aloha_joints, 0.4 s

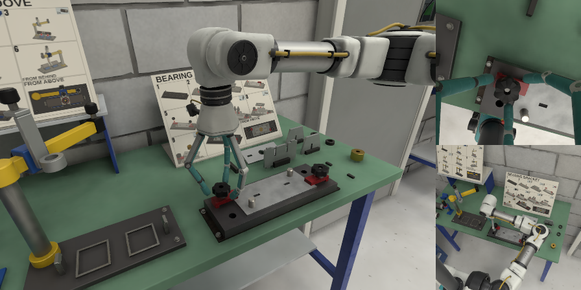R joints 91 19 -83 108 87 -97 -169, 539 47 888, 0 0 -100, -24 -97 0, 52, tips 0 -32 199, 28 16 199, -28 16 199. Torso joints 280. Base. Camera 142 244 1225, 80 -39 -46, -47 -88 -6
[1.585, 0.340, -1.448, 1.877, 1.520, -1.685, -2.944, 0.30, 0.000, -0.032, 0.199, 0.028, 0.016, 0.199, -0.028, 0.016, 0.199, 0.280, 0.000, 0.000, 0.000]

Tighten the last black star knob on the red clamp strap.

[1.584, 0.343, -1.448, 1.881, 1.519, -1.684, -2.952, 0.28, 0.000, -0.029, 0.199, 0.025, 0.015, 0.199, -0.025, 0.014, 0.199, 0.280, 0.000, 0.000, 0.000]
